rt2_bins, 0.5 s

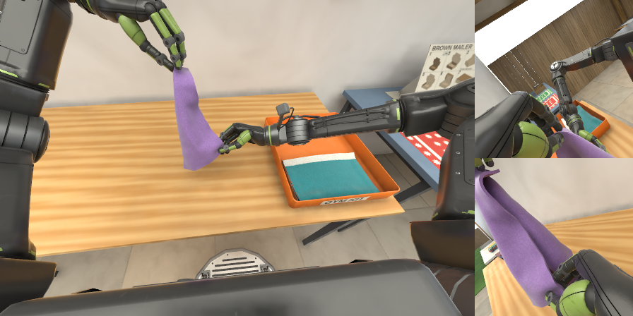R 412 15 173, -43 83 -36, 89 46 0, 0, tips 16 44 122, 21 57 125, 4 56 124, -12 52 122, -28 54 109. L 463 95 389, -19 -42 -89, 22 86 -45, 0, tips 18 -43 123, 21 -59 126, 4 -54 124, -13 -51 121, -27 -52 109. Base. Head -5 52. Camera 98 -7 527, 61 -5 -79, -9 -100 0

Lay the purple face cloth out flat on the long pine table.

0 127 109 142 104 103 110 255 128 128 128 128 128 128 128 128 128 128 128 128 128 128 128 129 135 125 131 127 180 255 128 128 128 128 128 128 128 128 128 128 128 128 128 128 128 128 128 128 128 128
